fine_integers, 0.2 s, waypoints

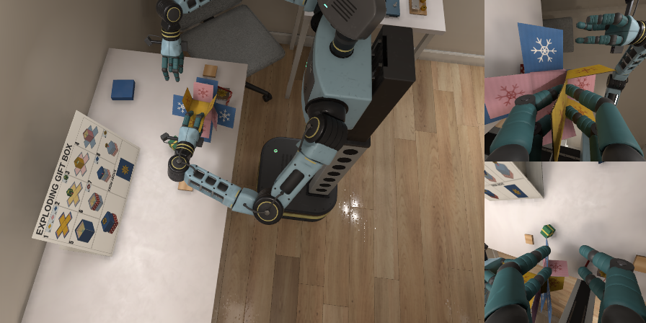R 579 -27 1030, -1 42 -91, 2 -91 -42, 40, tips 19 -28 131, 19 28 131, -19 28 131, -19 -29 131. L 474 121 1011, -8 -97 -21, 0 -21 98, 0, tips 19 6 128, 19 -5 128, -19 -4 131, -19 6 129. Base. Camera 270 706 2118, 2 -37 -93, -99 -12 2
57935,-2705,102989,-27047,-318,89,4010,1856,-2841,13057,1857,2789,13065,-1857,2781,13106,-1857,-2903,13059,47385,12111,101125,17828,-575,-679,0,1915,560,12850,1857,-494,12834,-1857,-450,13059,-1857,558,12916,0,0,0

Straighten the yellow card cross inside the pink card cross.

57925,-2658,103004,-27187,-306,61,4053,1856,-2908,13006,1857,2822,13041,-1857,2767,13099,-1857,-2893,13070,46938,12107,100771,18749,-473,-654,0,1912,-1102,11906,1857,2407,10634,-1957,3147,10063,-1957,-2741,10319,-5,1,-1
